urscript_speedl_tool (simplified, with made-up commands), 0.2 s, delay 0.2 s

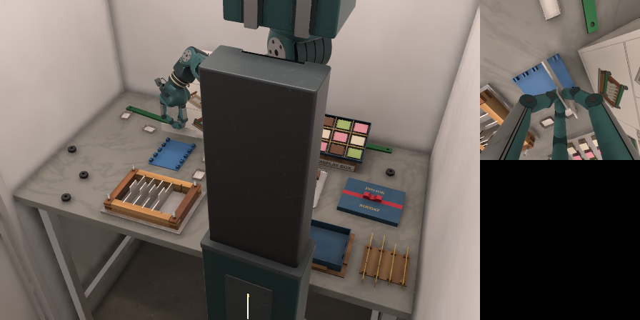R -211 912 1312, -1 100 2, 98 1 20, 1, tips 0 -7 153, 10 6 153, -7 4 152. Base. Camera 1012, 0 63 78, 100 0 0

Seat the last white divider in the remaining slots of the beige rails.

speedl(in_tool([-0.068, -0.030, -0.034, 0.11, 0.46, -1.21]), a=5)
rq_move(255)
set_thumb([0.000, 0.000, 0.000])
set_index([0.000, 0.000, 0.000])
set_middle([0.000, 0.000, 0.000])
set_base([0.000, 0.000, 0.00])
